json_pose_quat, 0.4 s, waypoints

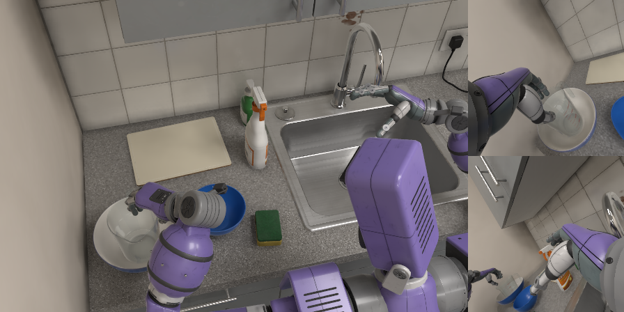R 492 -75 295, -17 96 -24, 89 25 38, 96, tips 15 -12 123, 21 106 124, 4 106 125, -13 107 122. L 384 480 212, 22 22 -95, -69 -66 -31, 39, tips 15 -19 124, 21 -74 126, 4 -74 125, -12 -75 122. Camera -269 437 1131, 64 -14 -76, -23 -97 0
{"right": {"position": [0.492, -0.075, 0.295], "rotation": [0.383, -0.373, -0.692, -0.484], "gripper": 0.096, "thumb": [0.015, -0.012, 0.123], "index": [0.021, 0.106, 0.124], "middle": [0.004, 0.106, 0.125], "ring": [-0.013, 0.107, 0.122]}, "left": {"position": [0.384, 0.480, 0.212], "rotation": [0.146, -0.908, 0.388, -0.060], "gripper": 0.039, "thumb": [0.015, -0.019, 0.124], "index": [0.021, -0.074, 0.126], "middle": [0.004, -0.074, 0.125], "ring": [-0.012, -0.075, 0.122]}}

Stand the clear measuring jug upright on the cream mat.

{"left": {"position": [0.384, 0.482, 0.144], "rotation": [0.145, -0.908, 0.388, -0.061], "thumb": [0.015, -0.019, 0.125], "ring": [-0.012, -0.074, 0.122]}}
